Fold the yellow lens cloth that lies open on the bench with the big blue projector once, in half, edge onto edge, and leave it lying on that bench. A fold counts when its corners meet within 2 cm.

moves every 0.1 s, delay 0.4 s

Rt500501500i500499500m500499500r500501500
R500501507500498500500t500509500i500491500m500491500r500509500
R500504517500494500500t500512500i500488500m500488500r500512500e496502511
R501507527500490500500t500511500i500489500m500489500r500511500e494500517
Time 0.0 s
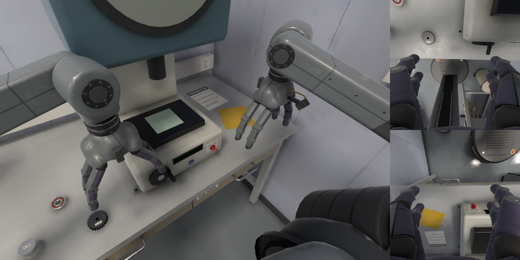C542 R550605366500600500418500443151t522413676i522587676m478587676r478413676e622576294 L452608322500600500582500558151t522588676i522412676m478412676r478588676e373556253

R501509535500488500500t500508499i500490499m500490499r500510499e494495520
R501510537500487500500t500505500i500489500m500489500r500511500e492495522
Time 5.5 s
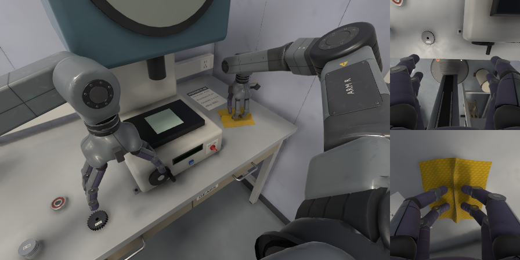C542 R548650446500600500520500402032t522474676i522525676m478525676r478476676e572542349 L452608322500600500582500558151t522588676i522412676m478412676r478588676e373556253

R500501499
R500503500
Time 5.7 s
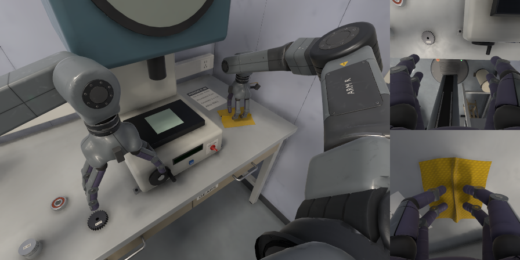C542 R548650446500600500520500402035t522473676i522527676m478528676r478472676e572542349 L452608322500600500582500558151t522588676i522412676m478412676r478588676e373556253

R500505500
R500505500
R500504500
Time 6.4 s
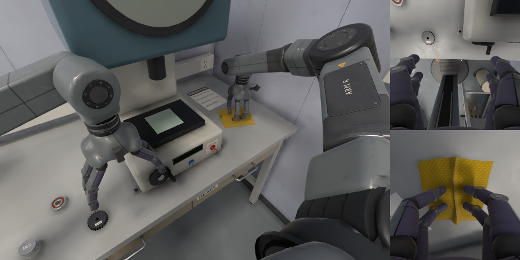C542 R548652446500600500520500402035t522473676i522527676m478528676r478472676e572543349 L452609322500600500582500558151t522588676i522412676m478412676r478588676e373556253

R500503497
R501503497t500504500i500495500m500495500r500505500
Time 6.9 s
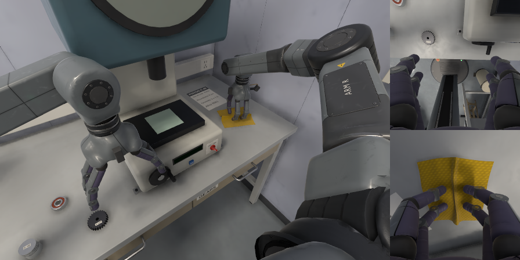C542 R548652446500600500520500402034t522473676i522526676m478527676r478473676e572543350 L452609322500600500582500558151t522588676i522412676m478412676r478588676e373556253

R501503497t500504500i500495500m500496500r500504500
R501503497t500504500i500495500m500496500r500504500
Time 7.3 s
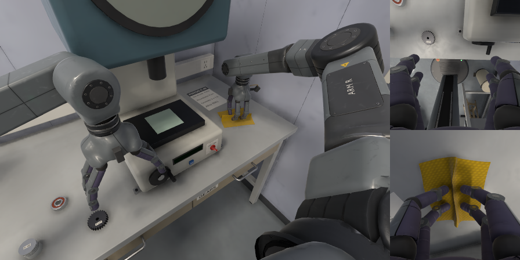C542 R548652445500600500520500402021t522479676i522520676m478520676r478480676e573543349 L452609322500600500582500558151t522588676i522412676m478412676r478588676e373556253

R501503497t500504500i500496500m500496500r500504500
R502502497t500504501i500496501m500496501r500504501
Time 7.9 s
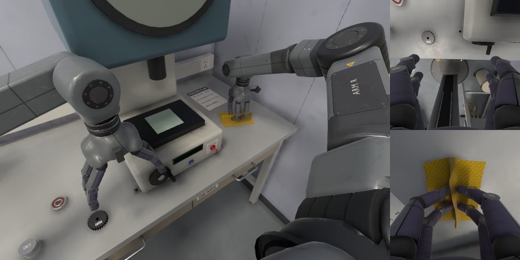C542 R548652443500600500519500402006t522487675i522512675m478513675r478487675e575542348 L452608322500600500582500558151t522588676i522412676m478412676r478588676e373556253

Rt500501500i500497500m500494500r500506500
R501504498t500501499i500498499m500493499r500503499
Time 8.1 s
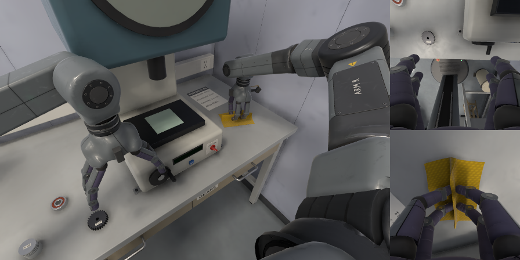C542 R548652443500600500519500402001t522489676i522509676m478511676r478489676e576542348 L452608322500600500582500558151t522588676i522412676m478412676r478588676e373556253

Rt500505498i500494498m500495498r500506498
Rt500509496i500489495m500491495r500511495
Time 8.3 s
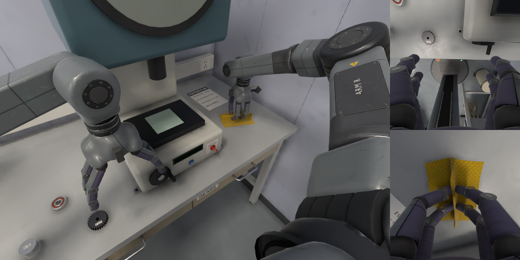C542 R548652442500600500519500402000t522490677i522509677m478510676r478490676e576542347 L452608322500600500582500558151t522588676i522412676m478412676r478588676e373556253

Rt500511496i500486494m500488494r500514494
hold
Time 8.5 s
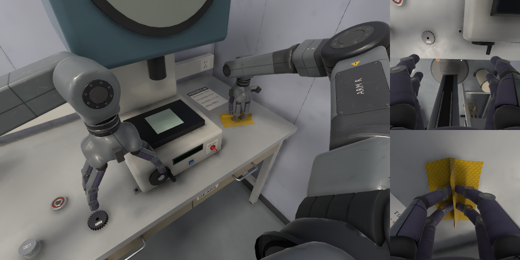C542 R548652442500600500519500402000t522489677i522508678m478509677r478490677e577542347 L452608322500600500582500558151t522588676i522412676m478412676r478588676e373556253

R501504499m500488495
R501503499
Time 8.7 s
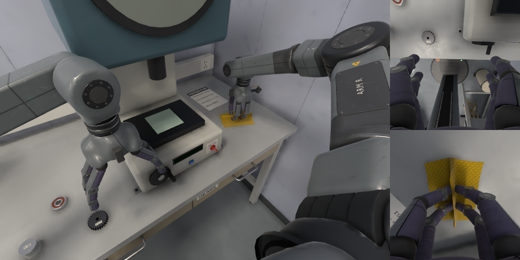C542 R548652442500600500519500402000t522489677i522508677m478509677r478490678e577542347 L452608322500600500582500558151t522588676i522412676m478412676r478588676e373556253

R501495499498500500500
R501486499497500499500
R500475501496500499500
R499469500494500499500
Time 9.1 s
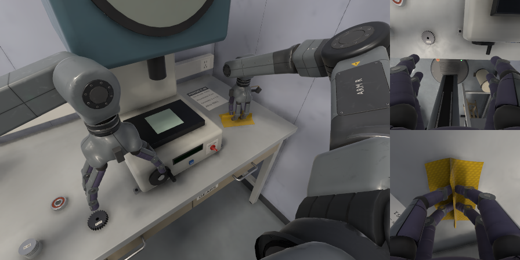C542 R548652442500600500519500402000t522490677i522508677m478509677r478490677e577542347 L452608322500600500582500558151t522588676i522412676m478412676r478588676e373556253

R499468500493500499500
R499470501493500498500
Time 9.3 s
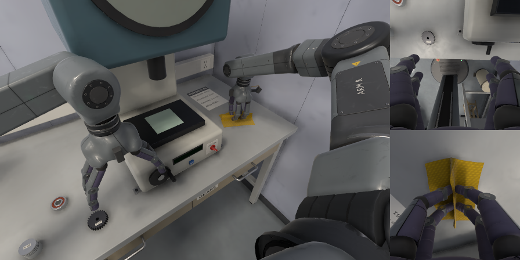C542 R548651442500600499519499402000t522490677i522508677m478509677r478490677e577541347 L452609322500600500582500558151t522588676i522412676m478412676r478588676e373556253

R500474501493500498500
R500479501494500499500
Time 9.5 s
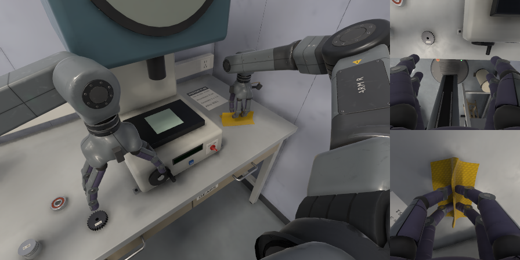C543 R548646441501600496519496402000t522490677i522508677m478509677r478490677e576540347 L452608322500600500582500558151t522588676i522412676m478412676r478588676e373556252

R500488500496500499500
hold
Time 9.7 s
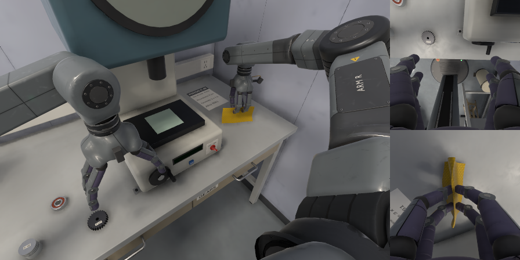C542 R548639442501600491519491402000t522490677i522508677m478509677r478490677e574539348 L452608322500600500582500558151t522588676i522412676m478412676r478588676e373556253

R500499500
hold
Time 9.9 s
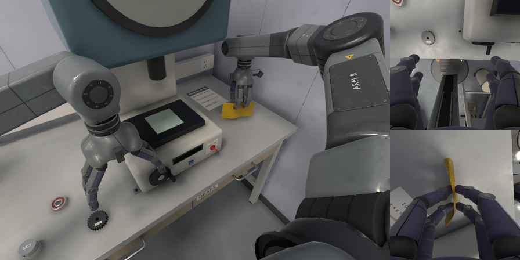C542 R548633442503599486519486403000t522490677i522508677m478509677r478490677e570538349 L452608322500600500582500558151t522588676i522412676m478412676r478588676e373556253

hold
hold
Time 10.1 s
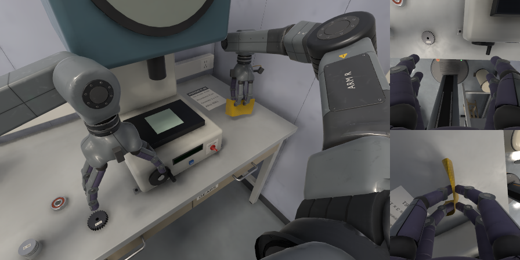C542 R548630442503599483519483403000t522490677i522508677m478509677r478490677e568538350 L452608322500600500582500558151t522588676i522412676m478412676r478588676e373556253

hold
hold
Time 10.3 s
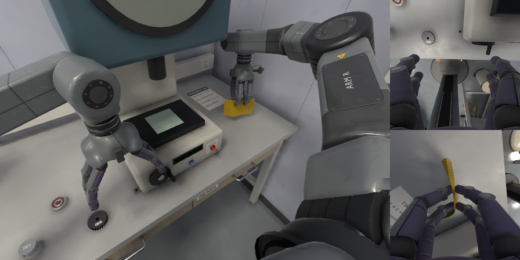C542 R548630441503598483519483403000t522490677i522508677m478509677r478490677e568538350 L452608322500600500582500558151t522588676i522412676m478412676r478588676e373556253

hold
hold
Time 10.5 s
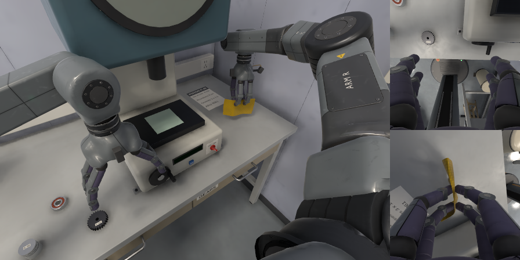C542 R548630442503598483519483403000t522490677i522508677m478509677r478490677e567538350 L452608322500600500582500558151t522588676i522412676m478412676r478588676e373556253

hold
hold
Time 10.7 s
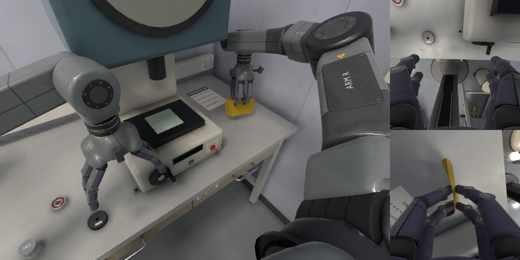C542 R548630442503598483519483403000t522490677i522508677m478509677r478490677e567538350 L452609322500600500582500558151t522588676i522412676m478412676r478588676e373556253

hold
hold
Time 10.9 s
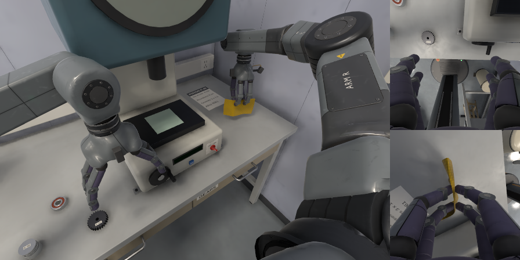C542 R548630442503598483519483403000t522490677i522508677m478509677r478490677e567538350 L452609322500600500582500558151t522588676i522412676m478412676r478588676e373556253

hold
hold
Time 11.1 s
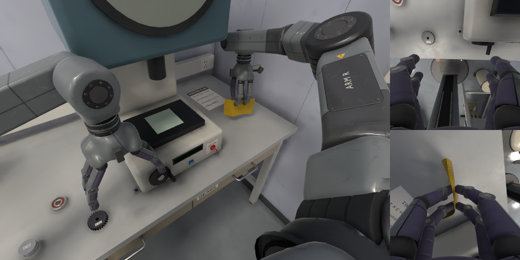C542 R548630442503598483519483403000t522490677i522508677m478509677r478490677e567538350 L452609322500600500582500558151t522588676i522412676m478412676r478588676e373556253

hold
hold
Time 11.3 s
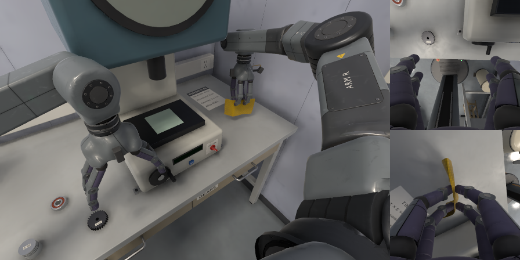C542 R548630442503598483519483403000t522490677i522508677m478509677r478490677e567538350 L452609322500600500582500558151t522588676i522412676m478412676r478588676e373556253

hold
hold
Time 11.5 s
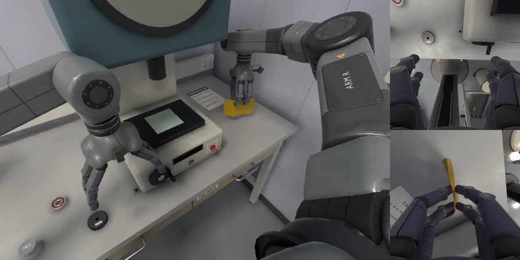C542 R548630442503598483519483403000t522490677i522508677m478509677r478490677e567538350 L452609322500600500582500558151t522588676i522412676m478412676r478588676e373556253

hold
hold
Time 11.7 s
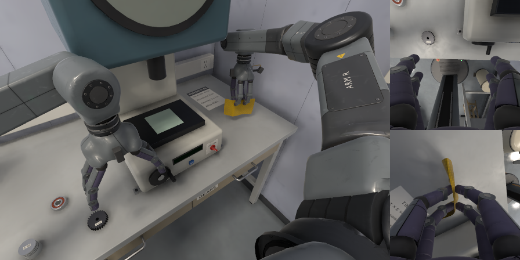C542 R548630442503598483519483403000t522490677i522508677m478509677r478490677e567538350 L452609322500600500582500558151t522588676i522412676m478412676r478588676e373556253

hold
R502506495502500500500
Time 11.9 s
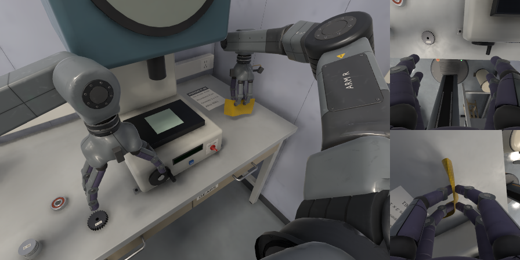C542 R548630442503598483519483403000t522490677i522508677m478509677r478490677e567538350 L452609322500600500582500558151t522588676i522412676m478412676r478588676e373556253

R503513490504500501500
R504516484505500502500
R505517481506500502500e535497482
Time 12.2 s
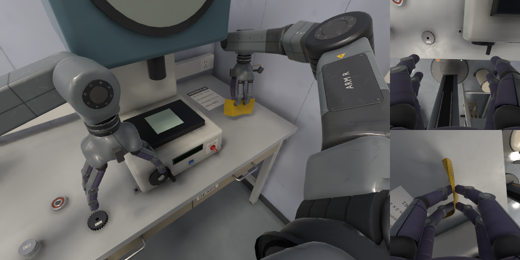C542 R548630442503598483519483403000t522490677i522508677m478509677r478490677e567538350 L452609322500600500582500558151t522588676i522412676m478412676r478588676e373556253

R505515478507500501500
R505512476507500501500
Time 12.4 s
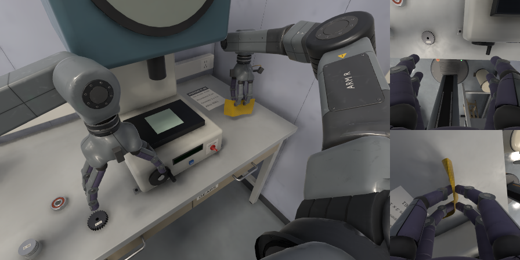C542 R549631441504599484519484403000t522490677i522508677m478509677r478490677e569538349 L452609322500600500582500558151t522588676i522412676m478412676r478588676e373556252

R504510477506500501500
R505509479506500502500
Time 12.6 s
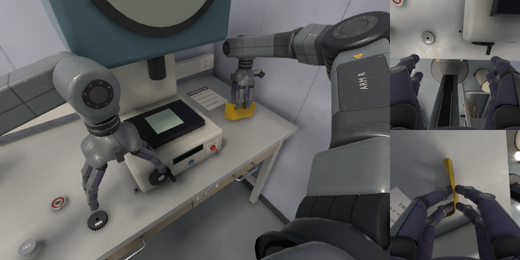C542 R549635438502599488519488403000t522490677i522508677m478509677r478490677e576537346 L452609322500600500582500558151t522588676i522412676m478412676r478588676e373556252

R504509482506500502500
R503509484506500501500
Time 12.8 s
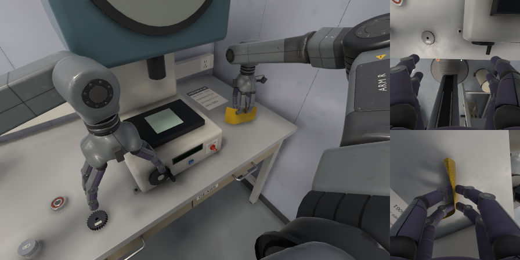C542 R550638434502600493519493402000t522490677i522508677m478509677r478490677e584537342 L452608322500600500582500558151t522588676i522412676m478412676r478588676e373556253

R500508487505500501500e524560476
R499508489505500501500e515558478
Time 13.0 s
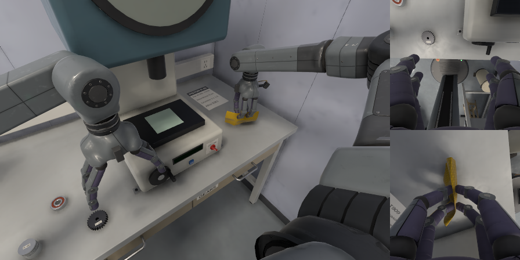C542 R551640429501600498519498402000t522490677i522508677m478509677r478490677e594540336 L452608322500600500582500558151t522588676i522412676m478412676r478588676e373556253

R502507489506500501500
R504510486506500501500
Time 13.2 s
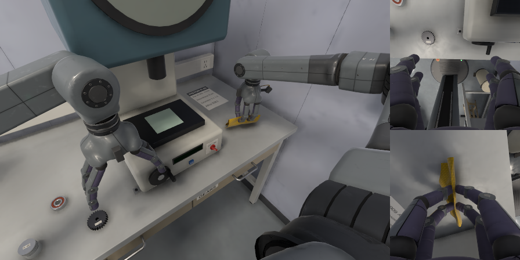C542 R552642425499600503519503402000t522490677i522508677m478509677r478491677e602547330 L452608322500600500582500558151t522588676i522412676m478412676r478588676e373556253

R505512484506500501500
R504511486505500500500
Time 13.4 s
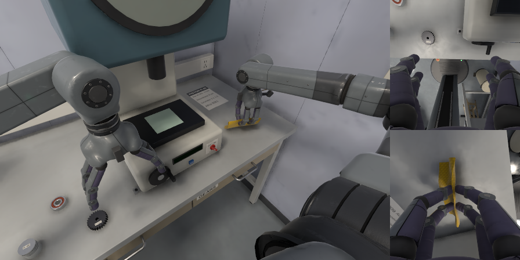C542 R552644422498600508519508402000t522490677i522508677m478509677r478491677e608561325 L452608322500600500582500558151t522588676i522412676m478412676r478588676e373556253

R503508490504500500500
R501504496 L499500500
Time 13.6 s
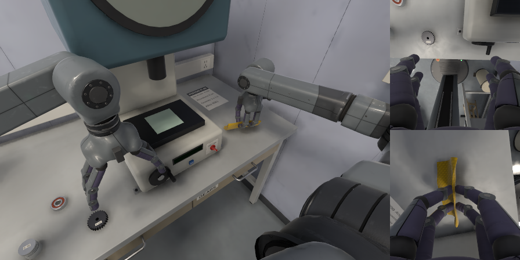C542 R552645421497599511519511403000t522490677i522508677m478509677r478491677e610574319 L452608322500600500582500558151t522588676i522412676m478412676r478588676e373556252

hold
R500500500
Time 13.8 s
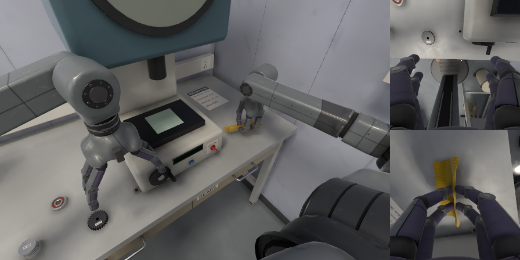C542 R553647418496599516519516403000t522490677i522508677m478509677r478491677e612583313 L452608322500600500582500558151t522588676i522412676m478412676r478588676e373556253

hold
Rt500509496i500487494m500489495r500512495
